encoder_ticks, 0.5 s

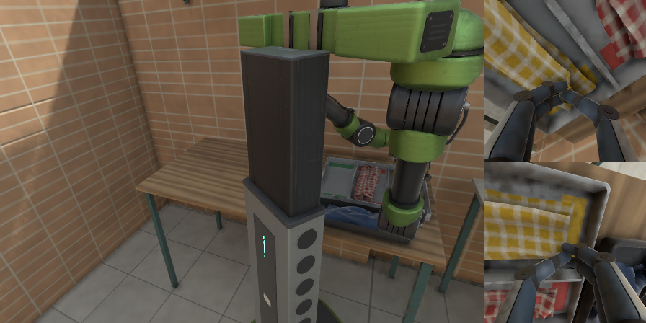R joints -28 9 95 12 -77 157, 489 12 42, -11 -13 -99, -62 -77 17, 0, tips 0 0 140, 12 3 143, -12 4 145. L joints -11 42 41 -41 -82 -83, 715 177 35, 7 0 -100, 19 98 1, 0, tips 0 4 141, 12 -5 144, -12 -6 145. Torso joints 688. Base. Camera -469 -543 771, 36 81 -47, 89 -45 -8
1729,2155,3130,2185,1176,3835,0,0,0,140,12,3,143,-12,4,145,1926,2524,2520,1577,1120,1100,0,0,4,141,12,-5,144,-12,-6,145,688,0,0,2048

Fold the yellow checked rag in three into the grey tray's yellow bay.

1725,2162,3113,2181,1174,3839,0,0,13,132,12,-9,137,-12,-11,137,1929,2530,2501,1576,1126,1100,0,0,-8,135,12,6,139,-12,7,138,688,0,0,2048
